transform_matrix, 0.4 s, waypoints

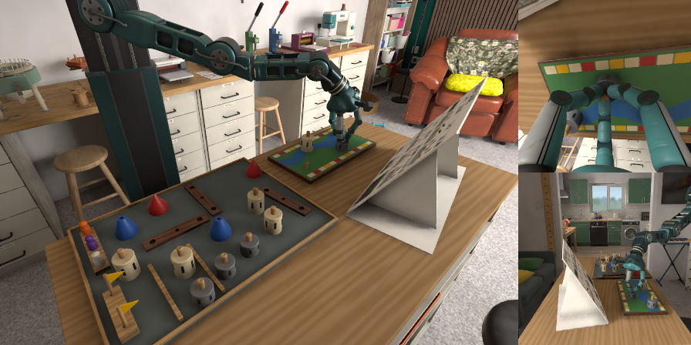R 445 586 65, 6 14 -99, -38 -91 -15, 9, tips 0 -12 152, 12 7 152, -11 6 152. Base. Camera 1065 2 470, -76 35 -56, 43 90 -2
matrix: 0.925 -0.375 0.062 0.445 -0.380 -0.914 0.141 0.586 0.004 -0.154 -0.988 0.065; gripper: 0.009; thumb: 0.000 -0.012 0.152; index: 0.012 0.007 0.152; middle: -0.011 0.006 0.152
base: 0.000 0.000 0.000

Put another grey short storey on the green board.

matrix: 0.925 -0.375 0.062 0.445 -0.380 -0.914 0.141 0.586 0.004 -0.154 -0.988 0.064; gripper: 0.026; thumb: 0.000 -0.021 0.152; index: 0.020 0.012 0.152; middle: -0.020 0.012 0.152
